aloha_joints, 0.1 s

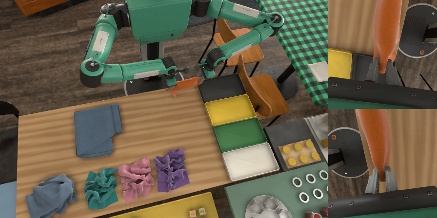R joints 101 22 -107 123 -90 66 9, 411 3 158, 0 15 -99, 100 0 0, 13. L joints 90 58 -97 134 -92 73 -15, 409 186 158, 0 -21 -98, -100 0 0, 16. Torso joints 644. Base. Camera 1034 -239 1293, -39 13 -91, 25 97 3
[1.563, 1.019, -1.697, 2.337, -1.613, 1.279, -0.261, 0.15, 1.755, 0.386, -1.864, 2.142, -1.576, 1.148, 0.166, 0.12, 0.644, 0.000, 0.000, 0.000]

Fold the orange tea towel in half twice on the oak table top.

[1.552, 0.884, -1.695, 2.322, -1.647, 1.270, -0.136, 0.10, 1.774, 0.503, -1.904, 2.208, -1.584, 1.137, 0.108, 0.09, 0.644, 0.000, 0.000, 0.000]
